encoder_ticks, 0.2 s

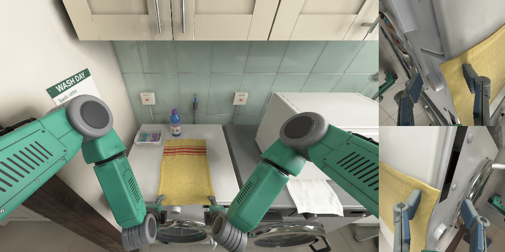R joints 82 5 36 117 18 74 56, 364 -92 840, 59 8 -80, -81 1 -59, 68. L joints 90 -4 23 119 17 68 72, 369 120 840, 59 -9 -80, 81 -1 59, 68. Torso joints 476. Base. Head 0 39. Camera 129 0 1490, 78 0 -63, 0 -100 0
2979,2111,2457,3385,2251,2895,2689,68,3072,2008,2314,3406,2238,2827,2862,68,476,0,0,2048,2048,2491

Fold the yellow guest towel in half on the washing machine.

2988,2112,2461,3399,2259,2899,2688,68,3083,2009,2319,3420,2244,2828,2861,68,476,0,0,2048,2048,2491
